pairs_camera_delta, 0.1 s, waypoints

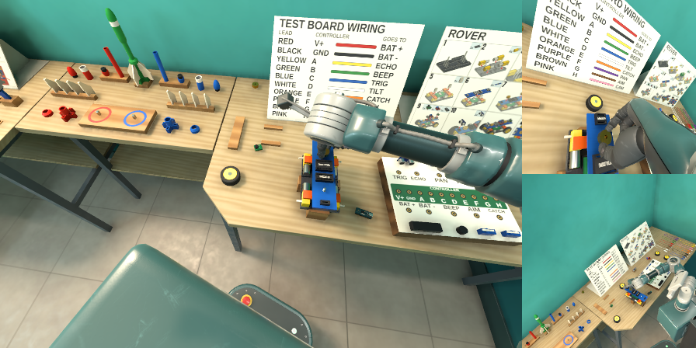R 166 -62 587, 0 53 85, 63 -66 41, 10, tips 14 29 124, 15 64 125, 7 45 62, -10 42 56, -22 41 51. Base. Head 28 58. Camera 1347, 0 -52 -85

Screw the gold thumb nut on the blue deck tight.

position x=-1 y=-1 z=-1 rotation rx=-0.3 ry=+20.7 rz=+32.4 grip=-10 thumb thumb_x=+3 thumb_y=+19 thumb_z=-6 index index_x=+3 index_y=-19 index_z=-7 middle middle_x=+0 middle_y=+0 middle_z=+0 ring ring_x=+0 ring_y=-1 ring_z=+1 little little_x=+1 little_y=-1 little_z=+1 | base forward=+0 left=+0 turn_left=+0.0
